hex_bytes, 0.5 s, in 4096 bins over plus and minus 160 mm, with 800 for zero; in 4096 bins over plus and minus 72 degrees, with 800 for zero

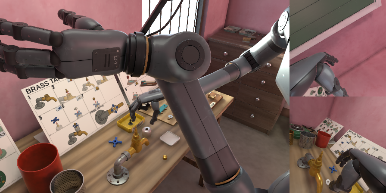R -4 575 712, -21 96 -19, -98 -19 11, 56, tips 16 10 124, 27 83 125, 6 83 125, -13 40 66. L -157 96 332, -86 -17 49, 49 2 87, 96, tips 17 13 122, 29 -106 123, 6 -107 125, -18 -107 121. Base. Camera 721, 0 55 84, 100 0 0

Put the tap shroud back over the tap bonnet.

61374393E8687C45C96088097EC80080180F80080080F800800800800800800800800800800000800800800800800800800800800800800800800800800
